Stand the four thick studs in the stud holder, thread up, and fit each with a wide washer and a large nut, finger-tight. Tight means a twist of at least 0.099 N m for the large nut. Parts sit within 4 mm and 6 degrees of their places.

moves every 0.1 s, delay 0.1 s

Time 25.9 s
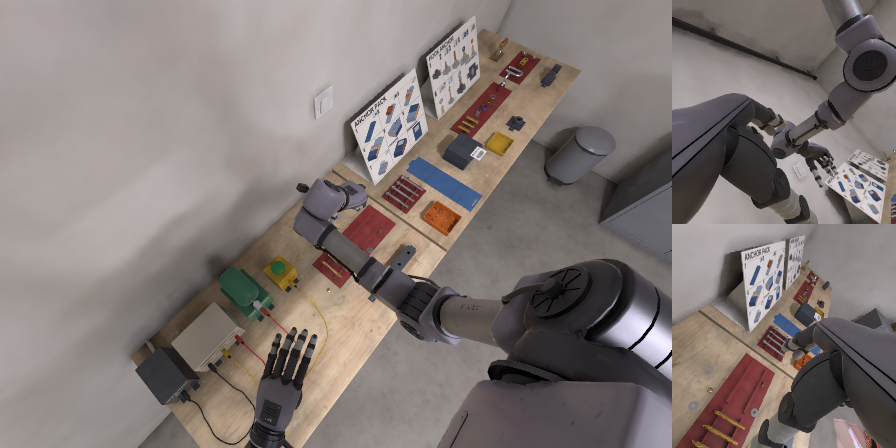C563 R508689360500600500563500578096t515488623i526605624m505606625r489540566l473537560e545650278 L486668260529542586486591460096t515512623i526395624m505394625r484394622l460398603e524646161 E449563

hold
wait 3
R500501500 L500501500
R500505500e500505500 L500505500e500505500
R500511500e500511500 L500511500e500511500
R500516500e500517500 L500515500e500516500
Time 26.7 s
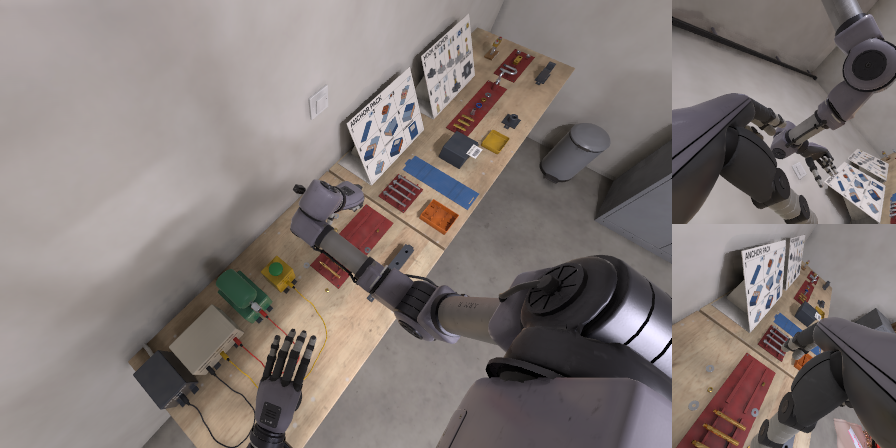C563 R503690362500600500562500579096t515488623i526605624m505606625r489540566l473537560e542650281 L483669262528542586487591460096t515512623i526395624m505394625r484394622l460398603e523645164 E448563

R500519500e500519500 L500519500e500519500
R500524500e500521500 L500524500e499521500
R500525500e500521499 L500525500e498521499
R500524500e500521499 L500524500e498521500
R500521500e500520500 L500521500e500520500
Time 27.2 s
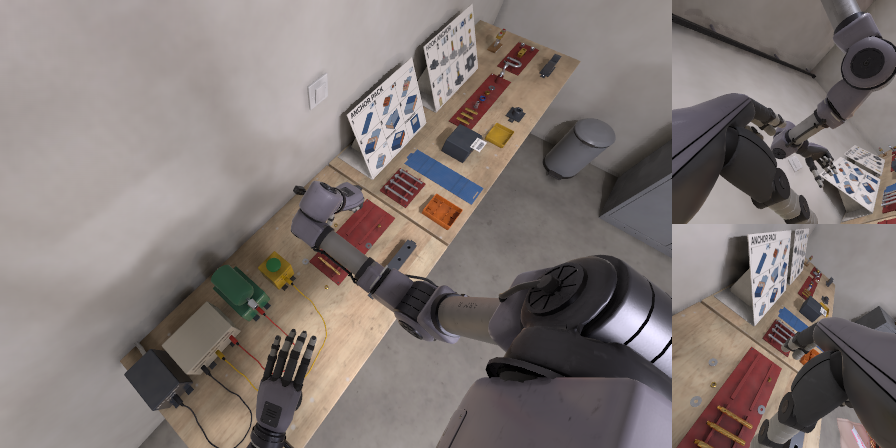C563 R508693361500600500562500579096t515488623i526605624m505606625r489540566l473537560e547651280 L488672261528542586487591460096t515512623i526395624m505394625r484394622l460398603e527647163 E448563

R500520500e500520500 L500520500e500520500
R500518500e500520500 L500518500e500519500
R500519500e500520500 L500520500e500520500
R500519500e500520500 L500519500e500520500
R500520500e500520500 L500520500e500520500
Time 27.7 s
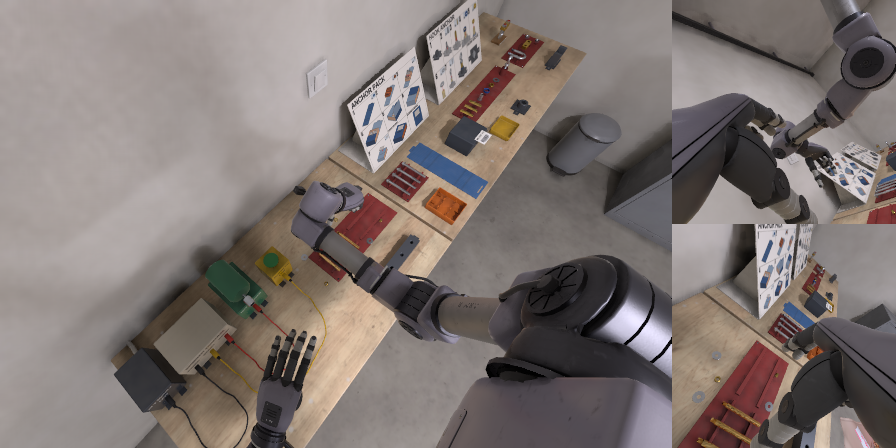C563 R506691361500600500563500578096t515488623i526605624m505606625r489540566l473537560e544649279 L485670261529542586486591460096t515512623i526395624m505394625r484394622l460398603e523645162 E448563

R500520500e500520500 L500520500e501520500
R500520500e500520500 L500519500e500520500
R500521500e500521500 L500521500e500521500
R500520500e500521500 L500521500e500521500
R500519500e500521500 L500520500e500520500
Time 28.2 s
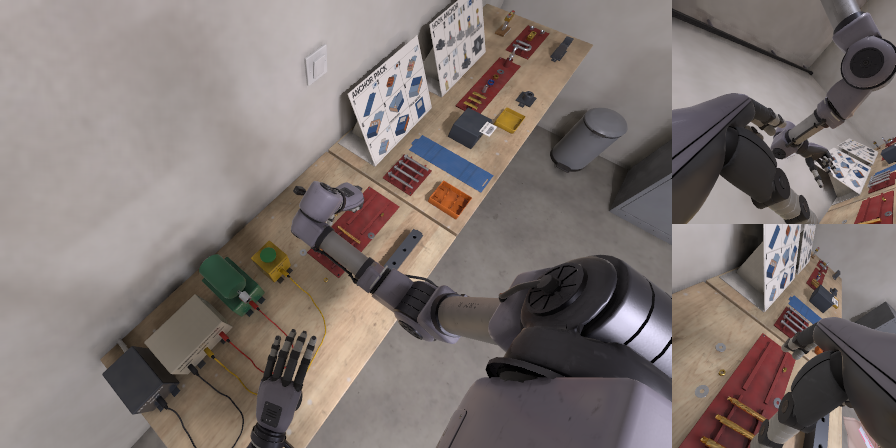C563 R504692360500600500562500579096t515488623i526605624m505606625r489540566l473537560e543650279 L484671260528542586487591460096t515512623i526395624m505394625r484394622l460398603e523646162 E448563

R500519500e500520500 L500519500e501520500
R500520500e500521500 L500520500e501520500
R500521500e500521500 L500520500e500521500
R500520500e500520500 L500520500e500520500
R500520500e500520500 L500520500e500520500
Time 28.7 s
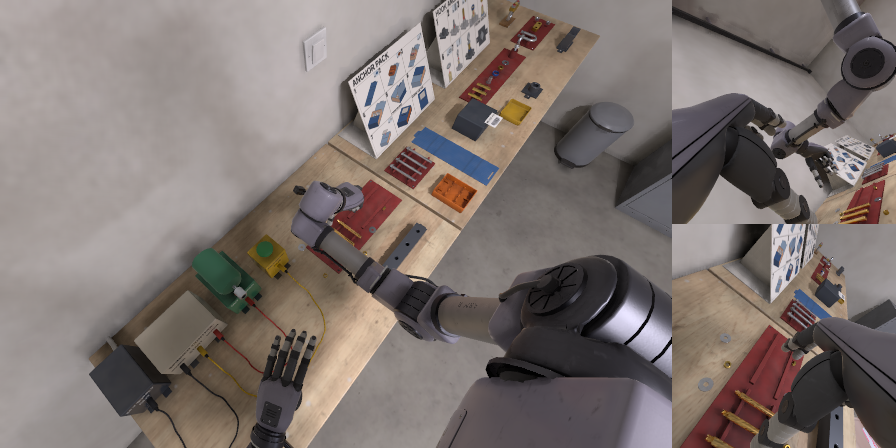C563 R503692361500600500561500579096t515488623i526605624m505606625r489540566l473537560e542650280 L483671261528542586487591460096t515512623i526395624m505394625r484394622l460398603e523646163 E448563

R500518500e500521500 L500518500e501520500
R500512500e500519501 L500512500e503518501
R500507500 L500507500
hold
hold
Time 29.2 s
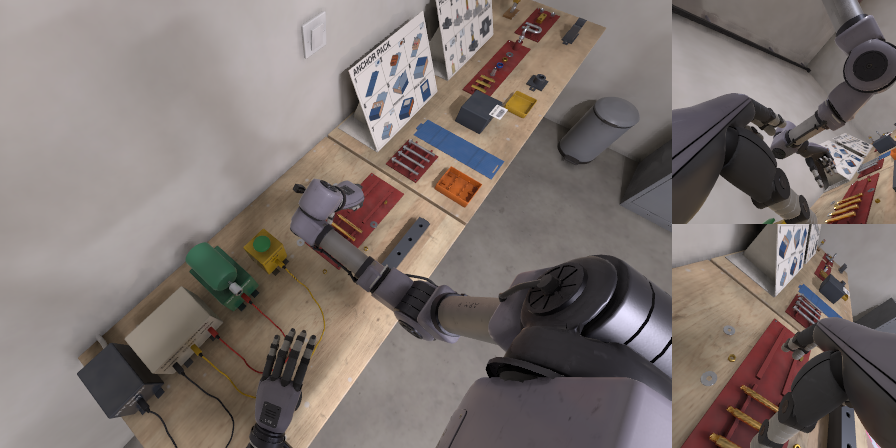C564 R504686358500600500562500578096t515488623i526605624m505606625r489540566l473537560e542647276 L483665258529542586487591460096t515512623i526395624m505394625r484394622l460398603e522643160 E448563

hold
hold
R501505500t500501500i500499500m500499500
R502509501t500504501i500496501m500495500
R503511500t500507501i499493501m500492500
R503511500500501500500t500510501i499491501m500490500
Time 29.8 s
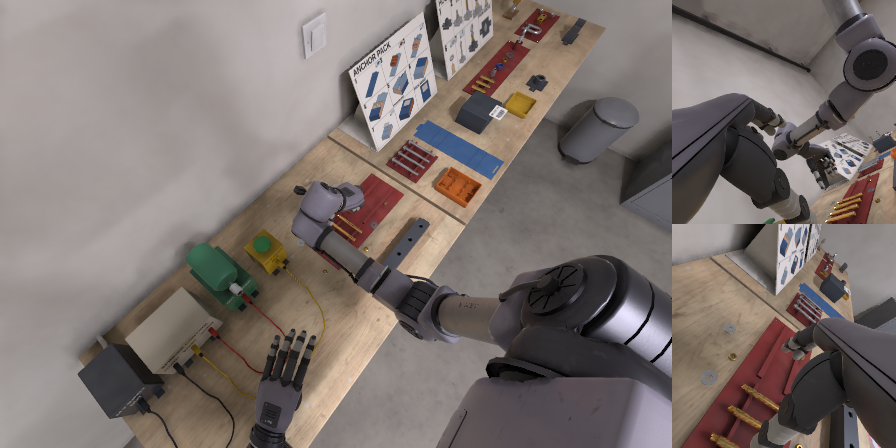C562 R502691365500600500562500578096t515489623i526604625m505605625r489540566l473537560e540650284 L481668265529542586487591460096t515512623i526395624m505394625r484394622l460398603e520645167 E448563

R503511500t500511500i499490500m500489500
R503510500t500511500i499490500m500489500
R503509500t500511500i499490500m500489500
R502510500500501500500t500511500i499489500m500489500
R502510501t500511500i499489500m500489500
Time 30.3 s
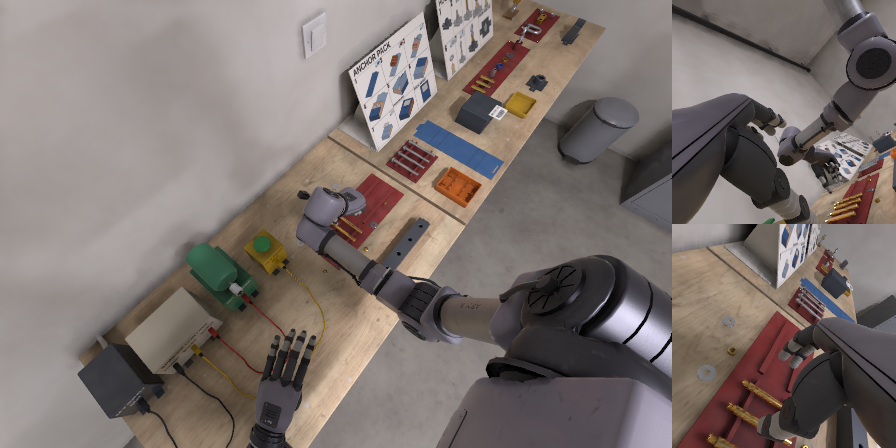C564 R506694358500600500563500578068t515505624i524588626m505588625r489540566l473537560e544648276 L483666258529542586487591460096t515512623i526395624m505394625r484394622l460398603e522643159 E448563

R502510501t500511500i499490500m500489500
R502510500t500510500i499490500m500489500
R502510500t500510500i499489500m500489500
R502510499500501500500t500509500i499494500m500495500
R502510500t500504500i499494500m500495500
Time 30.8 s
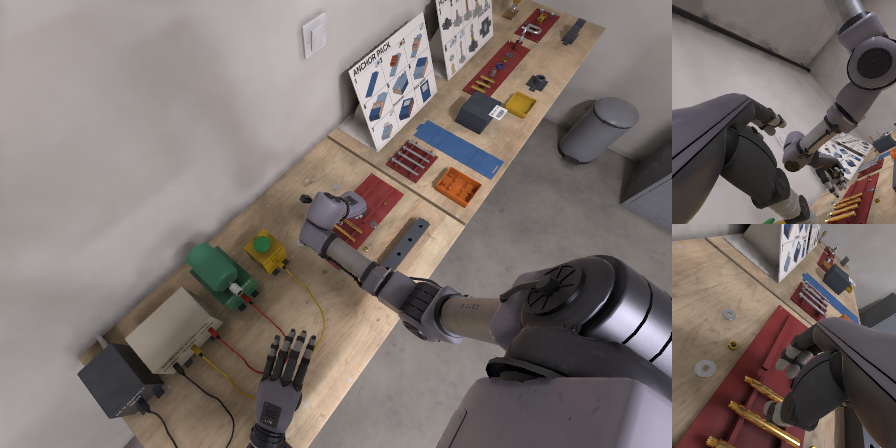C564 R507700358500600500564500577036t515521624i523572626m505571625r489540566l473537560e544648276 L483666258529542586487591460096t515512623i526395624m505394625r484394622l460398603e522643159 E448563

R501506500t500503500m500497500
Rt500499500m500499500
Rt500509498i500494498m500496498r500500498l500500499
Rt500501500i500499500m500499500r500500499l500501500
R500501500t500503500i500499500m500497500l500501500
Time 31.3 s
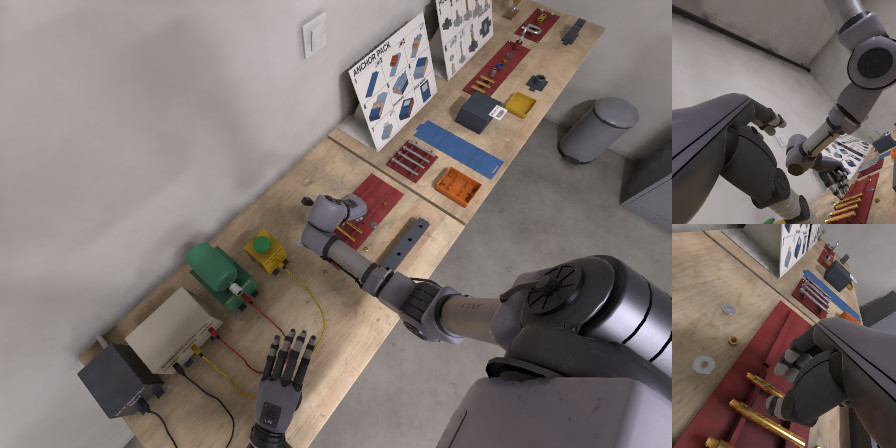C564 R508702358500600500564500577024t515527624i522565625m505566625r489540566l473537559e544648276 L483666258529542586487591460096t515512623i526395624m505394625r484394622l460398603e522643159 E448563

R500504500t500504499i500497500m500498500
R500507500t500499500i500499500m500499500r500500501l500499500
R501508500t500502500i500498500m500499500
R501508500t501510497i500495498m500495498r500501498l500500498
R501509500t500498500i500501500m500501500r500501500l500501500
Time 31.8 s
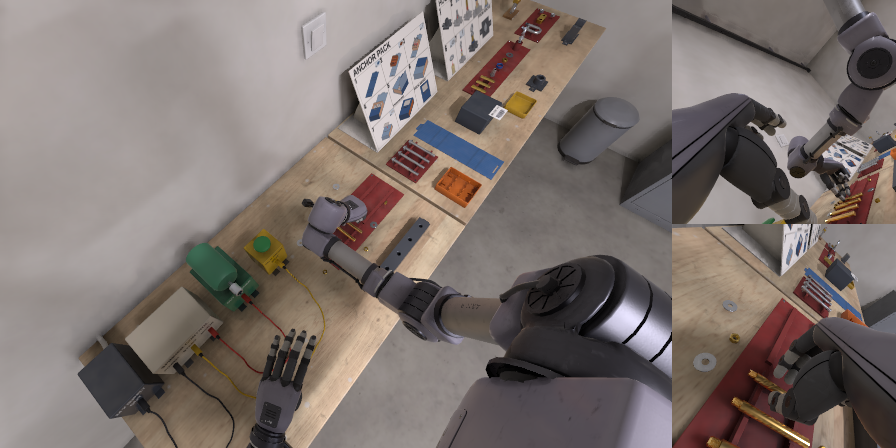C562 R505707365500600500564500577018t515530624i522562625m505563625r489540566l473537559e542650283 L481668265529542586487591460096t515512623i526395624m505394625r484394622l460398603e520645167 E448563

R500509500t500498501m500501501r500500501l500500501
R500505500t499494502l500500501
hold
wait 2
Rt500504500i500497500m500496500
Rt500505500i500496500m500495500
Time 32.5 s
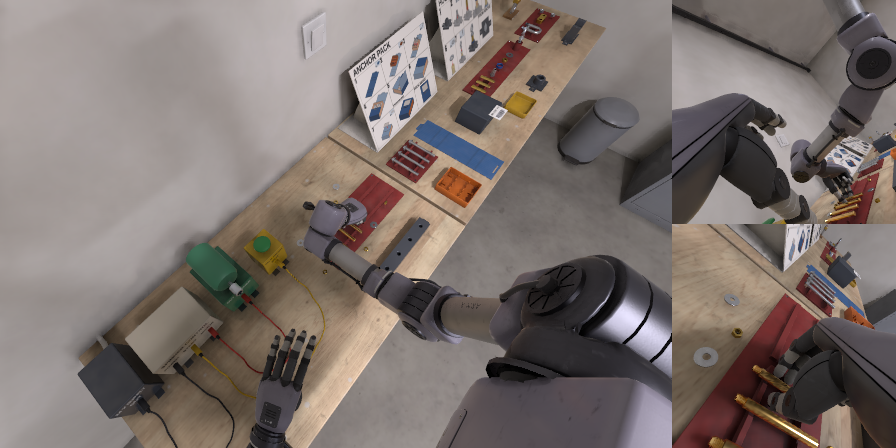C564 R508708358500600500564500577019t515530624i522563625m505563626r489540566l473538559e544648276 L483666258529542586487591460096t515512623i526395624m505394625r484394622l460398603e522643159 E448563

Rt500505500i500495500m500494500
Rt500504500i500495500m500494500
Rt500504500i500495500m500494500
Rt500502500i500495500m500494499
Rt500499500i499494500m500500499
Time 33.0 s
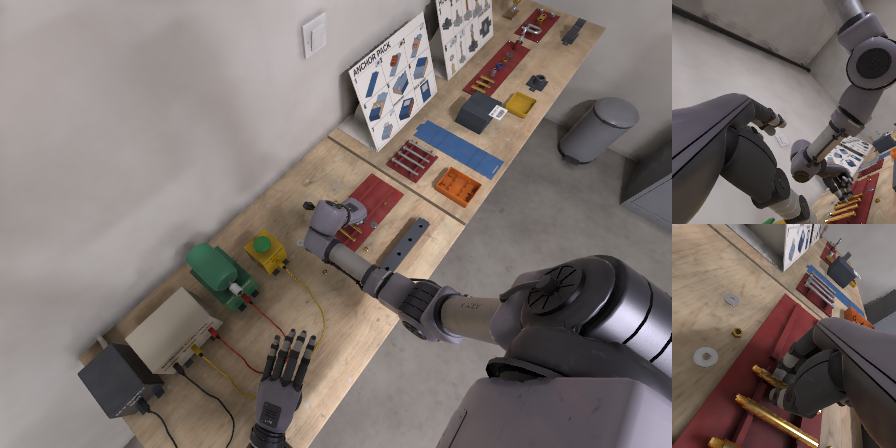C562 R506710365500600500564500577007t515535625i521557625m505556626r489540566l473538559e542650283 L481668265529542586487591460096t515512623i526395624m505394625r484394622l460398603e520645167 E448563

Rt501510497i500496498m500495497r500500499l500500499
Rt502521492i499493496m500492495r500500497l500500497
Rt503528488i499490495m500488494
Rt503525489i499489495m500488494r500500497
R500497500t503516493r500500497l500500498
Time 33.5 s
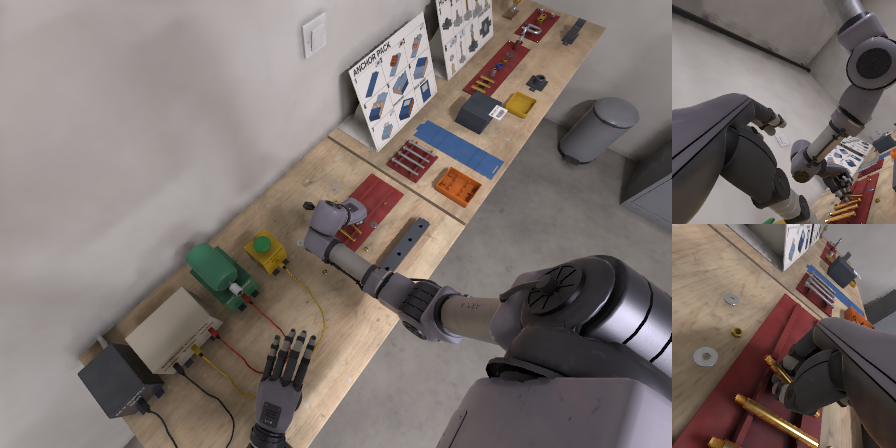C562 R506710365500600500564500577000t515544622i521553624m505550623r489540564l473538557e542650283 L481668265529542586487591460096t515512623i526395624m505394625r484394622l460398603e520645167 E448563

R500490500t502509497i499494498m500496499r500500497l500500498
R501480499t500494503i500500501m500502503r500500504l500500503
R502469498t500498503i500498501m500501502
R507468495502500503500
R513476493506500508500t500502499i500498499m500498499r500500501
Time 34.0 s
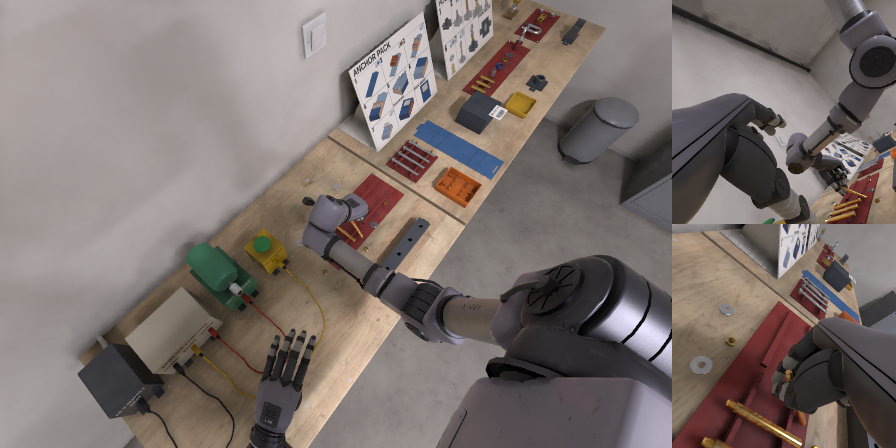C562 R506701365500600500564500577000t515541624i521553625m505551625r489540565l473538558e543650283 L481668265529542586487591460096t515512623i526395624m505394625r484394622l460398603e520645167 E448563

R518481490509500511500t501513495i499492497m500493497r500500498l500500499
R518483489510500512500t503522490i499487495m500489494r500500497l500500497
R517483489510500512500i499487495r500500497
R517484489510500512500t503523489i499486494m500490494r500500497
R518484490511500512500r500500497l500500498
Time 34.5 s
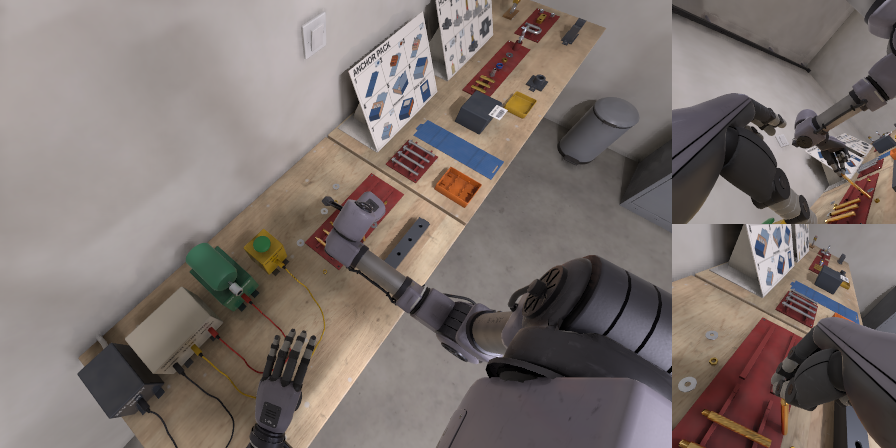C564 R516688353481597516564500577000t515544623i521552626m505548624r489540564l473538557e564650265 L483666258529542586487591460096t515512623i526395624m505394625r484394622l460398603e522643159 E448563

R518483490510500512500r500500497l500500498
R518483491510500513500r500500497l500500498
R517483491510500513500r500501497l500501498
R512487493508500509500r500501497l500501498
R505494497504500504500l500501498
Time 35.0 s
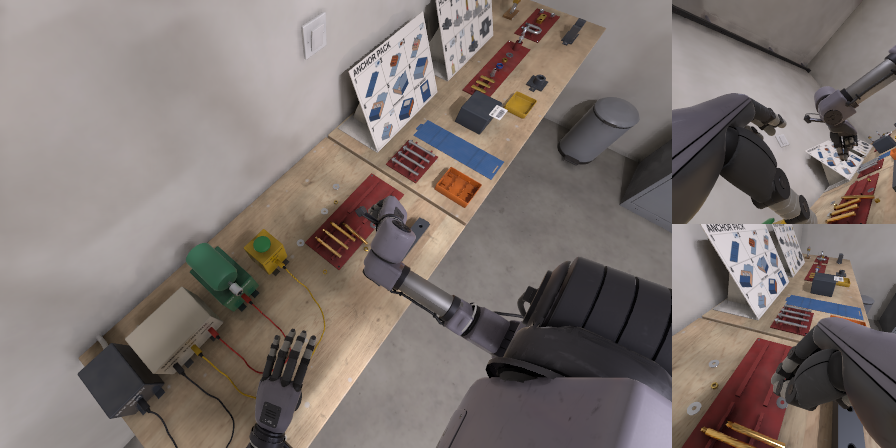C564 R525678348459585534564500577000t515545623i521552626m505548624r489540559l473538554e588645256 L483666258529542586487591460096t515512623i526395624m505394625r484394622l460398603e522643159 E448563

Rr500501498l500501498
Rr500501499
Rr500501499l500501499
R494504498498500498500t503518492i499489495m500493496r500501500
R483509495494500494500t502505497i500498498m500502499r500499504l500499503
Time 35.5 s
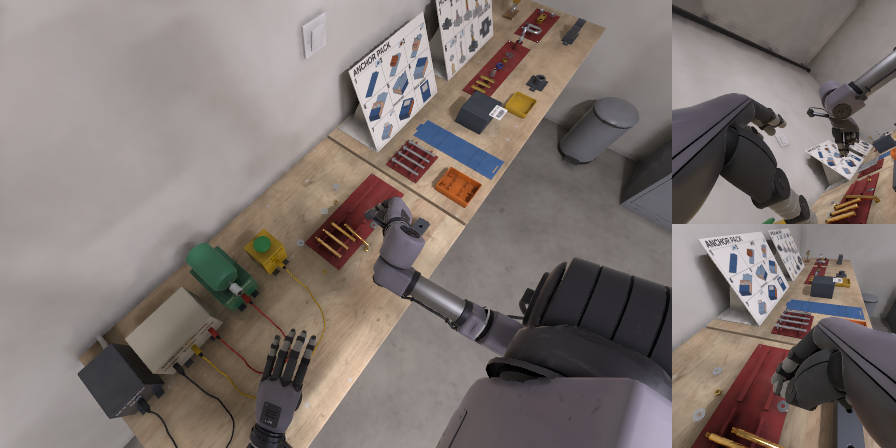C564 R526676347456582537564500577000t515545623i521552626m505548624r488542556l472540551e591644255 L483666258529542586487591460096t515512623i526395624m505394625r484394622l460398603e522643159 E448563

R475512493492500491500t501490501i501510501m500513501r500498508l500499504
R472512492492500490500t500485501i501512500m500516501r500499507l501497506
R473512492491500489500r500499506l500498506
R473513493491500489500
R472514493491500490500
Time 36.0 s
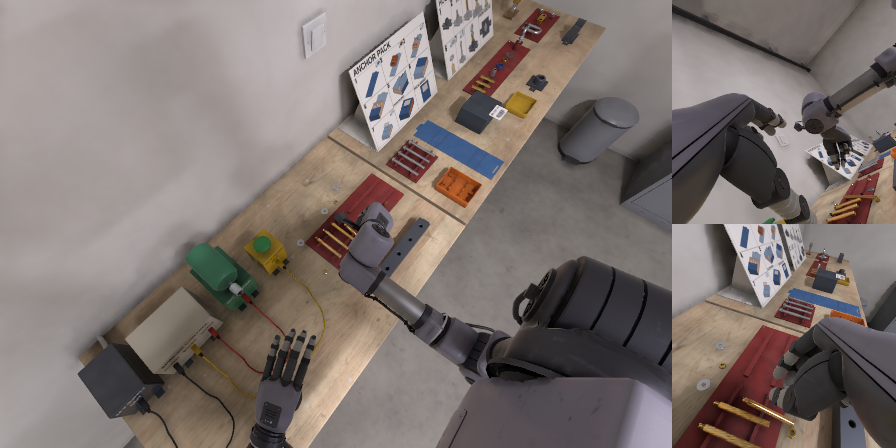C562 R512684351470592525564500577015t515533624i522563625m505563625r489541564l473537557e566652259 L481668265528543586487591460096t515512623i526395624m505394625r484394622l460398603e520645167 E448563

R473514493491500490500
R474514493492500490500
R474513493492500490500
R474513492491500490500
R473513493491500490500
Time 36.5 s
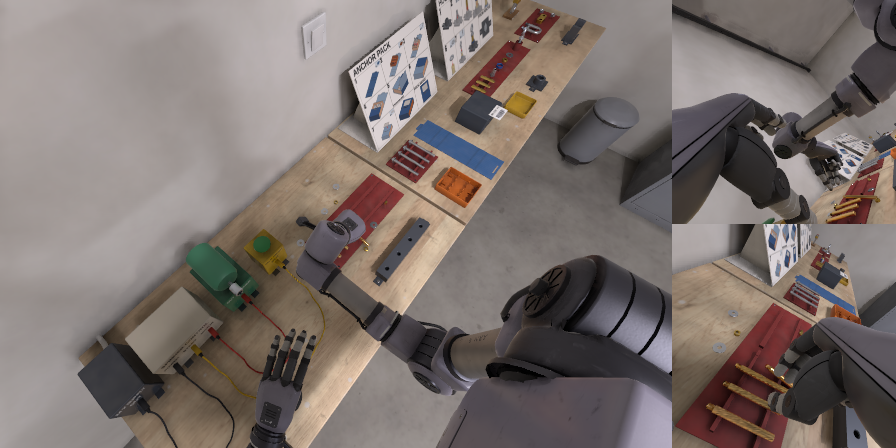C564 R501690339489599510564500576020t515530624i522565625m505565625r489540566l473537559e545650254 L483666258528543586487591460096t515512623i526395624m505394625r484394622l460398603e522643159 E448563

R479514496494500492500
R489516499497500496500
R499518500
R501518501
R500514501
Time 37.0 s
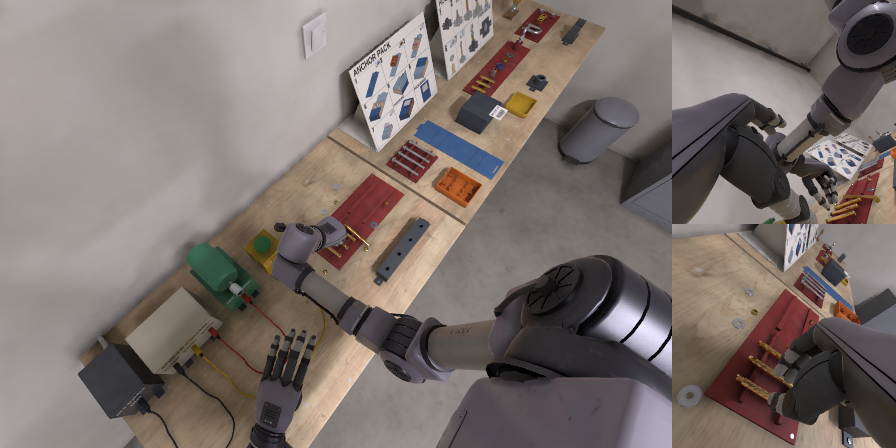C562 R490701344500600500564500576020t515530624i522565625m505565625r489540566l473537559e531650266 L481668265528542586487591460096t515512623i526395624m505394625r484394622l460398603e520645167 E448563

hold
hold
hold
hold
R500503500
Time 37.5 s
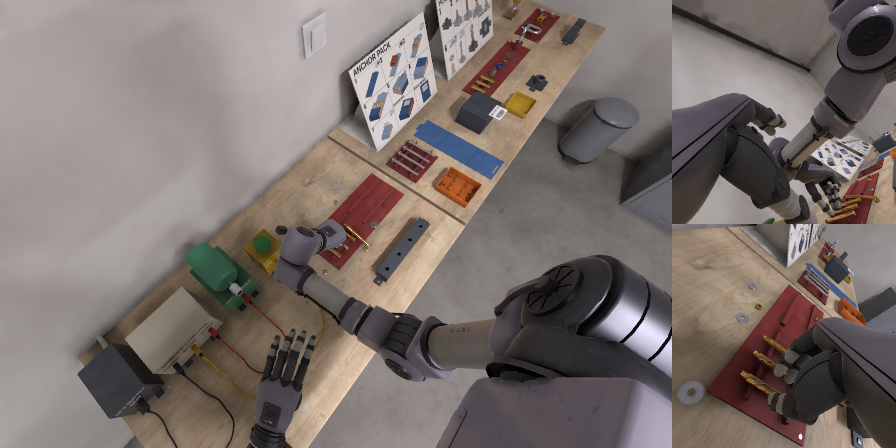C564 R492702337500600500564500576020t515530624i522565625m505565625r489540566l473537559e534648259 L483666258529542586487591460096t515512623i526395624m505394625r484394622l460398603e522643159 E448563

R500506500
R500507500
R500507500
R500507500
R501507500
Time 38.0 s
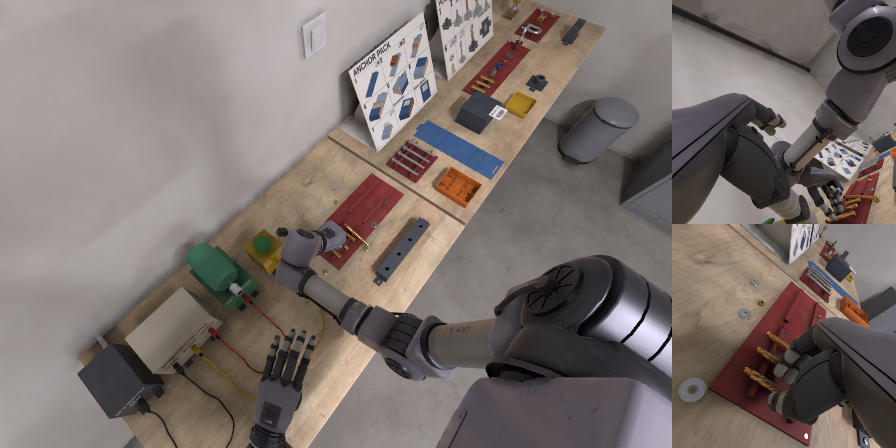C562 R490708344500600500564500576020t515530624i522565625m505565625r489540566l473537559e531650267 L481668265529542586487591460096t515512623i526395624m505394625r484394622l460398603e520645167 E448563

R501504500
hold
R500502499
Rm500502501
hold
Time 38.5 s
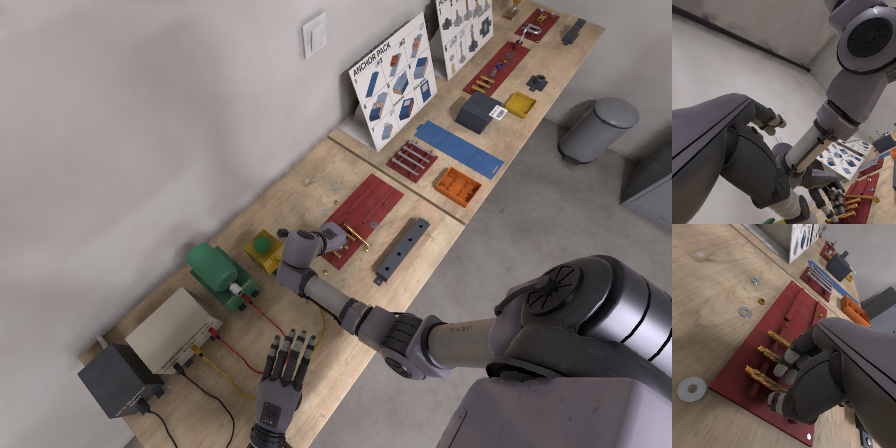C562 R490709344500600501565499576019t515530624i522565625m505563624r489540566l473537559e531650267 L481668265529542586487591460096t515512623i526395624m505394625r484394622l460398603e520645167 E448563

Rt500501500i500498500m500500501
Rt500504500i499495500m500497501
Rm500496501
Rt500504500i499494499m500496500
Rt500504500i499494500m500495500
Rm500495500
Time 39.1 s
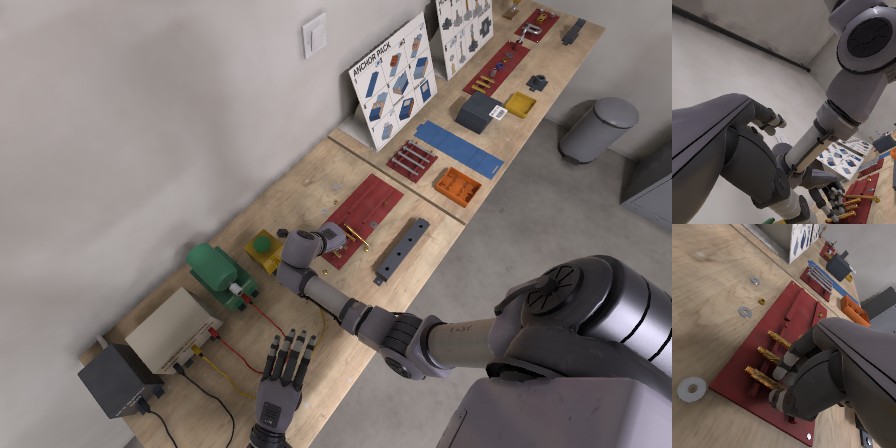C564 R493707337500600500565500576011t515533624i522559625m505559625r489540566l473537559e534648260 L483666258529542586487591460096t515512623i526395624m505394625r484394622l460398603e522643159 E448563

Rt500498500i500496500m500496500
Rt500502499i500499499m500500499
Rt501508498i500498499m500499499r500500499l500501499
Rt501513496i500497498m500498498r500500497l500500497
Ri500495498m500496498
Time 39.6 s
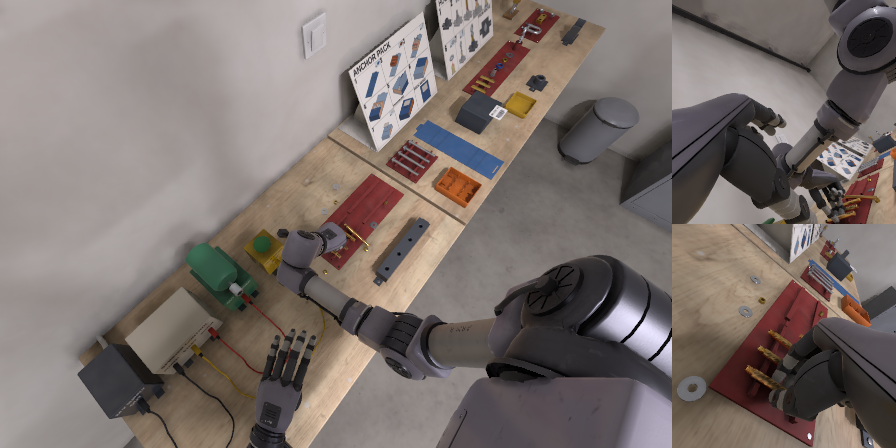C564 R493707337500600500564500576007t515534624i521556625m505556625r489540566l473537559e534648260 L483666258529542586487591460096t515512623i526395624m505394625r484394622l460398603e522643159 E448563

Rm500495498r500500497l500500497
Rt501510497i500494498r500500497l500500498
Rl500500498
Rr500500497l500500498
hold
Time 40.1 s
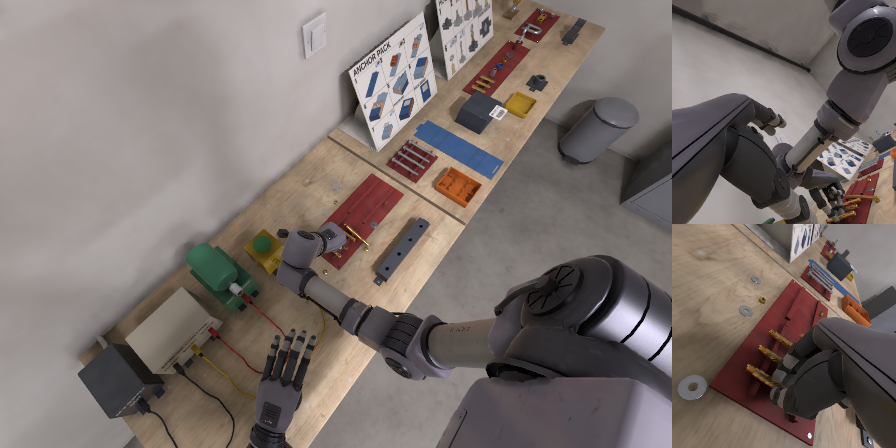C562 R490709344500600500564500576005t515536624i521556625m505556625r489540561l473537555e531650267 L481668265529542586487591460096t515512623i526395624m505394625r484394622l460398603e520645167 E448563

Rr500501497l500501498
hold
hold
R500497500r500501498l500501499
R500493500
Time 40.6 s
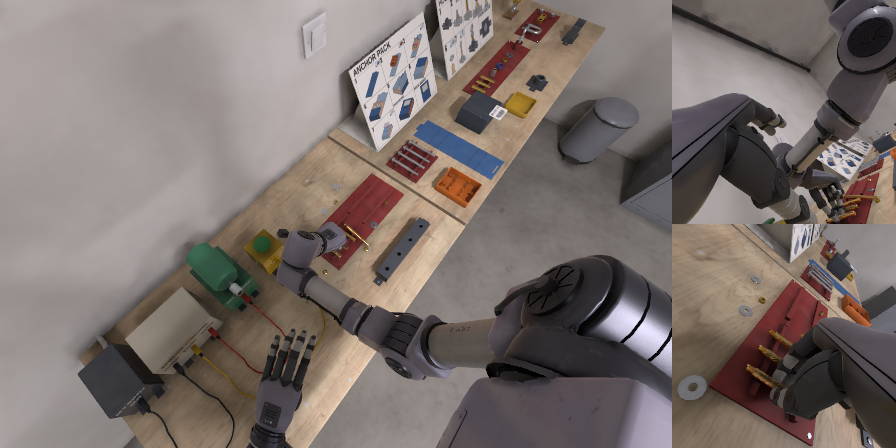C562 R490709344500600500564500576005t515535624i521556625m505556625r488541557l473538553e531650267 L481668265529542586487591460096t515512623i526395624m505394625r484394622l460398603e520645167 E448563

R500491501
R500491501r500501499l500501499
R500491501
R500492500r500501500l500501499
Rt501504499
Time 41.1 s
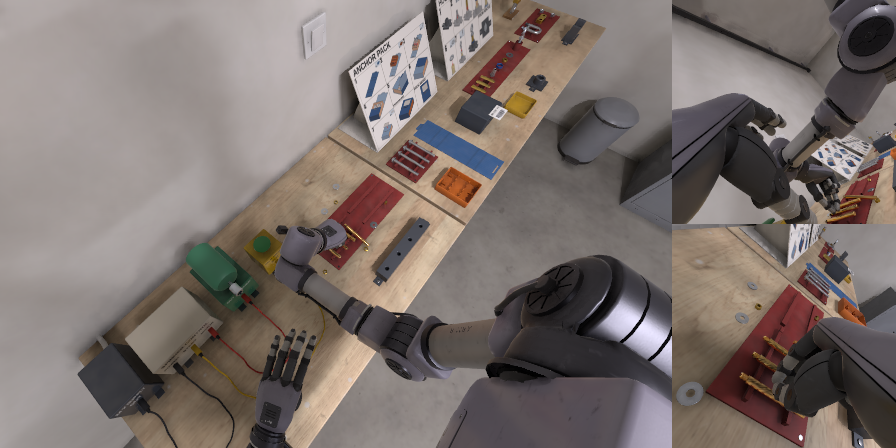C564 R493702337500600500564500576000t515542622i521552624m505552623r488543555l472540551e534648259 L483666258529542586487591460096t515512623i526395624m505394625r484394622l460398603e522643159 E448563

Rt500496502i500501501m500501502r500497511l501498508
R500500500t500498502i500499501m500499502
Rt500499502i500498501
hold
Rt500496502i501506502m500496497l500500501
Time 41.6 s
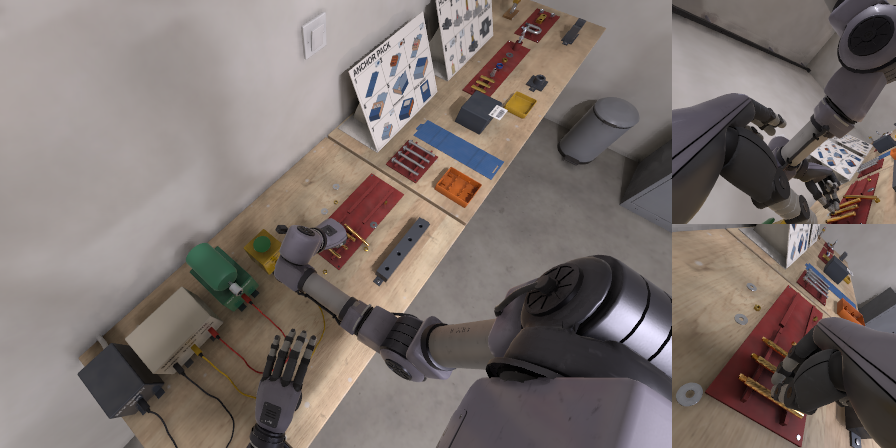C564 R493702337500600500564500576000t515540624i521552625m505551625r489540566l473538559e534648259 L483666258529542586487591460096t515512623i526395624m505394625r484394622l460398603e522643159 E448563

Rt500482503i502524504m500489485
Rt500464502i504539502m500487466
Rt500459499i504540499m500495457
Rt501469497i503527497m500503466
Rt500479495i502517496
